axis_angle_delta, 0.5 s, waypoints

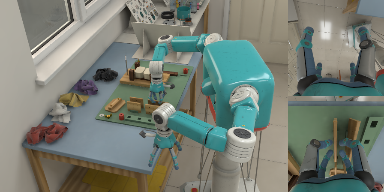R 375 -186 81, 0 0 -100, 92 40 0, 28, tips 0 -21 123, 19 0 122, 0 20 122, -20 0 122. L 384 397 217, 0 0 -100, 51 -86 0, 126, tips 0 73 123, 73 0 123, 0 -73 123, -73 0 123. Base. Camera 460 1419 1224, -1 -82 -57, -100 5 -6

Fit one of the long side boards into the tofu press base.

right position: 0.0 0.0 -0.6; gripper: 3.0; thumb: 0.0 0.1 0.1; index: 0.1 0.0 0.1; middle: 0.0 -0.1 0.2; ring: -0.1 0.0 0.1
base: 0.0 0.0 0.0
